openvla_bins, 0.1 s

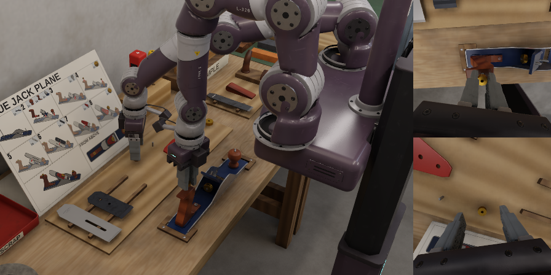R -203 32 1517, -4 80 59, -1 59 -81, 62. L -48 108 1285, -6 80 59, 70 -39 59, 17. Base. Camera 1836, 5 -80 -59

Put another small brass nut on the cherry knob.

128 128 128 128 128 128 169 128 128 128 128 128 128 32 128 128 128
